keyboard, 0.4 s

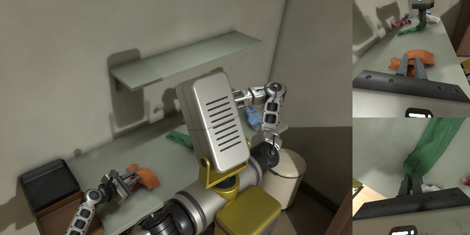R 109 874 968, -2 99 11, -18 -11 98, 8. L -162 857 757, 59 28 76, 65 40 -64, 17. Base. Camera 917, 0 60 80, 100 0 0

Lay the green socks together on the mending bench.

R> a2 r12 s27 k5 q1 l1 x1
